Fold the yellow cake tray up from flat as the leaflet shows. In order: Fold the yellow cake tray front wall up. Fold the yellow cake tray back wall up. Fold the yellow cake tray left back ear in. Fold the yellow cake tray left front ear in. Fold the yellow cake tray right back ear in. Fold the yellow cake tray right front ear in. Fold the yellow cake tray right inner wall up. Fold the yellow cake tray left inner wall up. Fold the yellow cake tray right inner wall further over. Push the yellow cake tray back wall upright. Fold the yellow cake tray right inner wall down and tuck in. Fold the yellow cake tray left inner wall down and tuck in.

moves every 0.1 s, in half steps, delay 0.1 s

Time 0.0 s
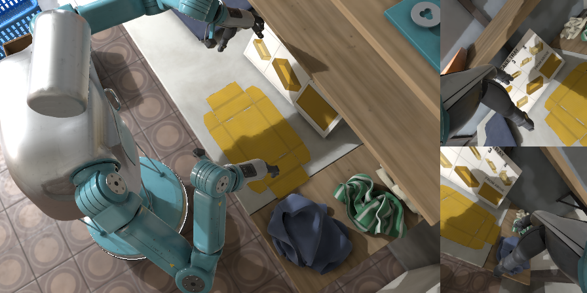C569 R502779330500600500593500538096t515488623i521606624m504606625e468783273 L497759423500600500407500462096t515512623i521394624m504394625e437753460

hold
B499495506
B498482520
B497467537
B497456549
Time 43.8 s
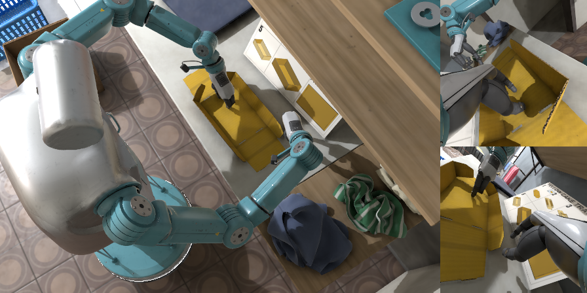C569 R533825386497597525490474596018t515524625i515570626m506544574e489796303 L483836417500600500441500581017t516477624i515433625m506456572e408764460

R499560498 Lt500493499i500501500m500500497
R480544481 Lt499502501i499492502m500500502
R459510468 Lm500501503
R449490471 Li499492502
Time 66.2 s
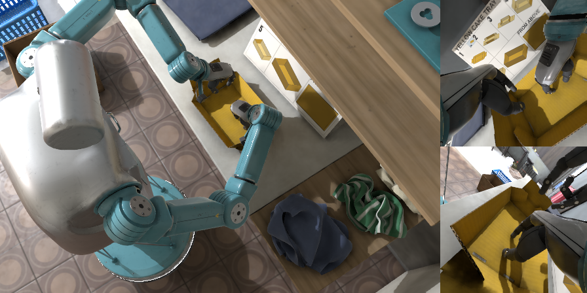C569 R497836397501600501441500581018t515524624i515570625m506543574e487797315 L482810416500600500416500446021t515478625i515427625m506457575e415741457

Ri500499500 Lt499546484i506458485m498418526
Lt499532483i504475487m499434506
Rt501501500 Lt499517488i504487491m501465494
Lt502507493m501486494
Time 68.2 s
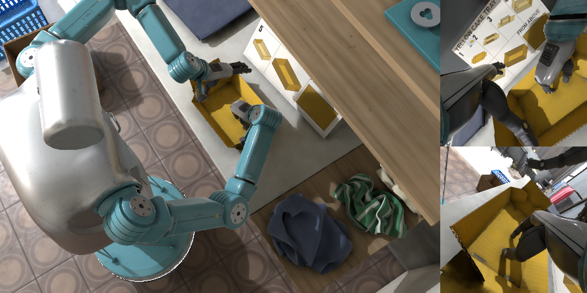C569 R497836397500600501442499581017t516524624i515569626m506543574e486797315 L482810416501600500416500446096t515536606i526357597m504355609e415741457

L486552483509500488500m500495496
Rt497498500 L484568479510500485500m500495496
L486574480508500486500m500495496e517550481
Rt497498501 L492572486e512544481
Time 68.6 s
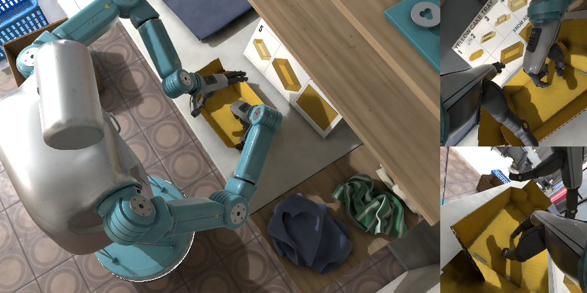C569 R497836397500600501442500581017t516524624i515570625m506543574e486797315 L480820413508600506416510446096t515536606i526357597m504350605e418749455

Rt496498501 L505556502e505534488
L528530521e501514497
L539512533497500506500m500499499e499496503
L536516530492500514500m500499498
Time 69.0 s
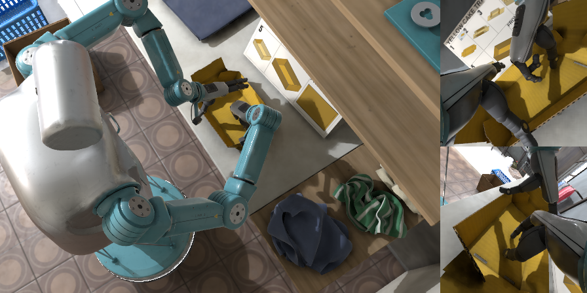C569 R496836397501600500442500581018t512523625i515570625m506543574e486797315 L482830413510599506416511446096t514537605i526357597m504346602e419755452

L523522519489498518500
Rt501499500 L511526512489498518500m500499498
L507524508493500511500m500496496
Rt502500500 L502520503498500504500m501495493
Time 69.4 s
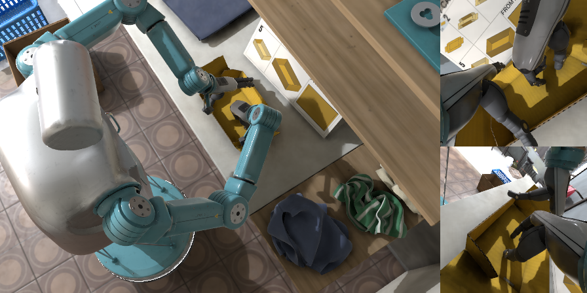C569 R497836397501600500442500581019t512523625i515569625m506543574e486797315 L485832416495600497416494446096t515537605i526357597m504346601e419753453

Rt502500500 Lm501495493
Rt503501500 Lm502497494
Ri500502501 Lm500503503
Rt504501500 Lm500504505
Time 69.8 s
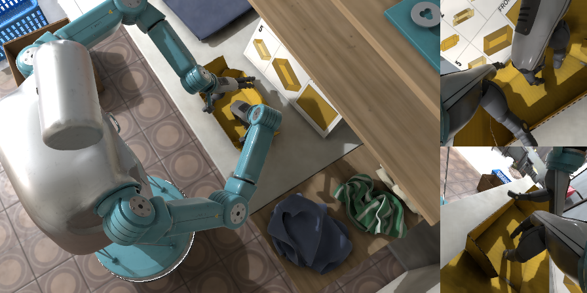C569 R497836397501600501441500581019t513522624i515569625m506543574e486797315 L485832415493600495416491446096t515537605i526357597m505340594e419754453

Lt501495506i495522517m499526520
Rt505502500 L498510504t501489510m499540521
L493510504504498495500t501487511i495516512
L483516498503498498500t501492506i496513508m500543519
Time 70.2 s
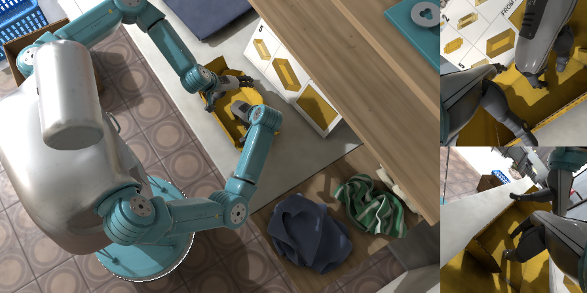C569 R497836397500600501441499581019t514523624i516569626m506543574e486797315 L486830416497600497416496446096t515534609i525367606m504356608e419753453

Rt504502500 L478520498501498502500t500498500
Ri499502500 L481522499498498505500
Rt504502500 L479524500498498508500
L480522502498496508500
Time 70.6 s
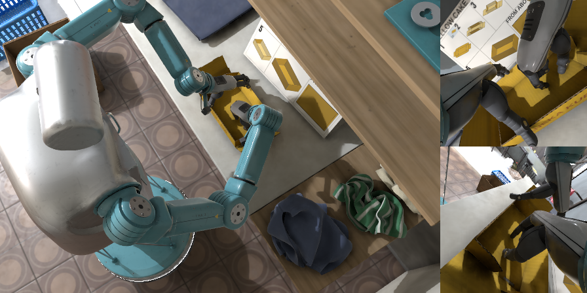C569 R497836397500600501441499581018t515523624i516570626m506543574e486797315 L485829416504600501415504447096t515532610i524376611m504367614e418753454

L483522503
L486524503495496512500
Ri498502500
hold
